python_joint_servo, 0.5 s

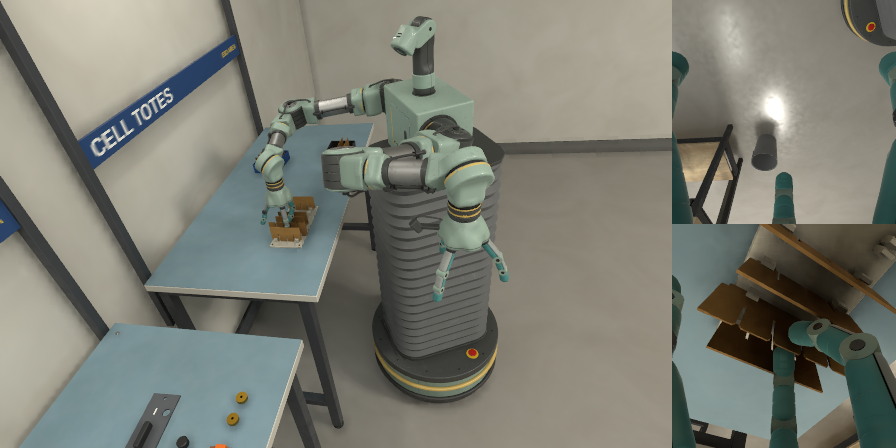R joints 86 24 -98 92 -123 97 65, 518 -91 70, 0 0 -100, -90 44 0, 60, tips 0 -87 145, 12 6 146, -12 7 146. L joints 106 19 68 111 27 124 92, 195 578 302, 0 0 -100, 0 -100 0, 142, tips 0 82 147, 71 -41 147, -71 -41 147. Torso joints 407. Base. Camera 515 1156 934, -11 -80 -59, -96 24 -14
right.servo_j([1.506, 0.411, -1.709, 1.598, -2.153, 1.695, 1.139])
right.gripper.move(0.060)
right.move_thumb(0.000, -0.087, 0.145)
right.move_index(0.012, 0.006, 0.146)
right.move_middle(-0.012, 0.007, 0.146)
left.servo_j([1.846, 0.333, 1.191, 1.936, 0.473, 2.158, 1.614])
left.gripper.move(0.142)
left.move_thumb(0.000, 0.082, 0.147)
left.move_index(0.071, -0.041, 0.147)
left.move_middle(-0.071, -0.041, 0.147)
torso.move(0.407)
base.move(0.000, 0.000, 0.000)

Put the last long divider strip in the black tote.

right.servo_j([1.506, 0.412, -1.708, 1.597, -2.153, 1.694, 1.137])
right.gripper.move(0.038)
right.move_index(0.001, 0.000, 0.141)
right.move_middle(-0.001, 0.000, 0.141)
